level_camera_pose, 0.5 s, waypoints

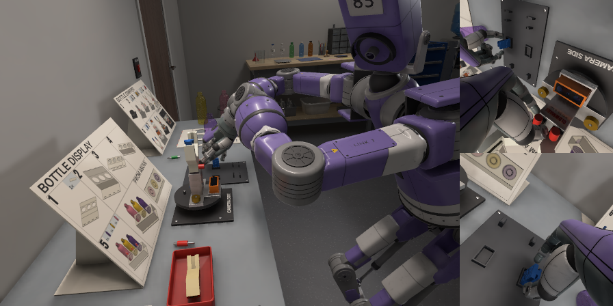R -88 456 969, 0 100 0, -100 0 1, 22, tips 15 21 125, 15 72 125, 7 43 74, -10 40 66. L -100 358 747, -76 52 -39, 3 -57 -82, 10, tips 15 -29 124, 15 -64 125, 6 -44 69, -10 -41 61. Base. Camera 1354, -3 41 91, 100 7 0
R478614492500600500400500501022t500500500i500500500m500500500r500500500 L475589437424552461503443418010t500500500i500500500m500500500r500500500 B500500500

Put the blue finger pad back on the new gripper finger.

R478614492500600500400500501014t500506500i500496500 L475589437424552461503443418011i500499500m500500504r500501505
